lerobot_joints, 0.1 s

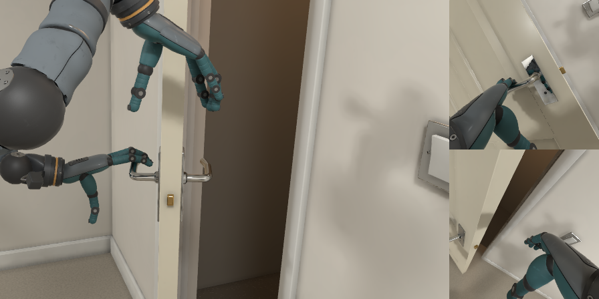R joints 111 33 -67 84 -105 103 -133, 504 -133 1221, 0 0 -100, 100 0 0, 96, tips 15 -12 123, 21 106 124, 4 106 125, -13 107 122, -28 104 102. L joints 49 57 -79 127 -25 -64 101, 500 129 962, 68 -16 -72, -73 -6 -68, 96, tips 16 36 106, 21 -130 107, 4 -131 108, -13 -131 104, -31 -124 85. Torso joints 732. Camera 254 -829 1387, 42 85 -31, 90 -42 6
{"right_j1.pos": 111.2, "right_j2.pos": 33.1, "right_j3.pos": -66.9, "right_j4.pos": 84.2, "right_j5.pos": -105.0, "right_j6.pos": 102.5, "right_j7.pos": -133.3, "right_grip.pos": 100, "right_thumb_x.pos": 14.9, "right_thumb_y.pos": -12.0, "right_thumb_z.pos": 123.1, "right_index_x.pos": 21.1, "right_index_y.pos": 105.6, "right_index_z.pos": 124.2, "right_middle_x.pos": 3.9, "right_middle_y.pos": 106.3, "right_middle_z.pos": 125.3, "right_ring_x.pos": -12.6, "right_ring_y.pos": 106.7, "right_ring_z.pos": 121.6, "right_little_x.pos": -28.1, "right_little_y.pos": 104.4, "right_little_z.pos": 102.2, "left_j1.pos": 48.9, "left_j2.pos": 56.9, "left_j3.pos": -79.5, "left_j4.pos": 127.1, "left_j5.pos": -24.7, "left_j6.pos": -63.9, "left_j7.pos": 101.0, "left_grip.pos": 100, "left_thumb_x.pos": 15.6, "left_thumb_y.pos": 36.2, "left_thumb_z.pos": 106.0, "left_index_x.pos": 21.1, "left_index_y.pos": -129.6, "left_index_z.pos": 106.8, "left_middle_x.pos": 3.9, "left_middle_y.pos": -130.7, "left_middle_z.pos": 108.3, "left_ring_x.pos": -12.7, "left_ring_y.pos": -131.1, "left_ring_z.pos": 104.2, "left_little_x.pos": -30.6, "left_little_y.pos": -124.0, "left_little_z.pos": 84.8, "t1.pos": 732.3}

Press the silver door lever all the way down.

{"right_j1.pos": 111.2, "right_j2.pos": 33.1, "right_j3.pos": -66.9, "right_j4.pos": 84.2, "right_j5.pos": -105.0, "right_j6.pos": 102.5, "right_j7.pos": -133.3, "right_grip.pos": 100, "right_thumb_x.pos": 14.9, "right_thumb_y.pos": -12.0, "right_thumb_z.pos": 123.1, "right_index_x.pos": 21.1, "right_index_y.pos": 105.6, "right_index_z.pos": 124.3, "right_middle_x.pos": 3.9, "right_middle_y.pos": 106.3, "right_middle_z.pos": 125.3, "right_ring_x.pos": -12.6, "right_ring_y.pos": 106.7, "right_ring_z.pos": 121.6, "right_little_x.pos": -28.2, "right_little_y.pos": 104.3, "right_little_z.pos": 102.2, "left_j1.pos": 45.9, "left_j2.pos": 56.3, "left_j3.pos": -77.5, "left_j4.pos": 126.2, "left_j5.pos": -23.6, "left_j6.pos": -61.2, "left_j7.pos": 108.3, "left_grip.pos": 100, "left_thumb_x.pos": 15.6, "left_thumb_y.pos": 36.1, "left_thumb_z.pos": 105.9, "left_index_x.pos": 20.9, "left_index_y.pos": -129.9, "left_index_z.pos": 107.4, "left_middle_x.pos": 3.9, "left_middle_y.pos": -130.8, "left_middle_z.pos": 108.3, "left_ring_x.pos": -12.6, "left_ring_y.pos": -131.2, "left_ring_z.pos": 104.1, "left_little_x.pos": -30.9, "left_little_y.pos": -124.5, "left_little_z.pos": 83.8, "t1.pos": 732.3}
